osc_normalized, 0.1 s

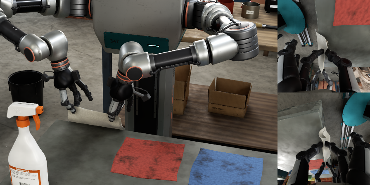R 464 -125 839, 2 27 -96, -99 11 1, 0, tips 0 -10 145, 23 78 145, 0 7 149, -23 78 145. L 480 26 840, -4 -27 -96, 99 -12 -1, 0, tips 0 11 145, 23 -78 145, 0 -5 148, -23 -78 145. Camera 1758 457 1604, -86 -23 -45, -27 96 1

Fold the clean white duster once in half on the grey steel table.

[0.119, -0.013, -0.030, 0.000, 0.000, 0.000, 1.00, 0.000, 0.000, 0.000, 0.000, 0.000, 0.000, 0.000, 0.000, 0.000, 0.000, 0.000, 0.000, 0.122, -0.015, -0.032, 0.000, 0.000, 0.000, 1.00, 0.000, 0.000, 0.000, 0.000, 0.000, 0.000, 0.000, 0.000, 0.000, 0.000, 0.000, 0.000]
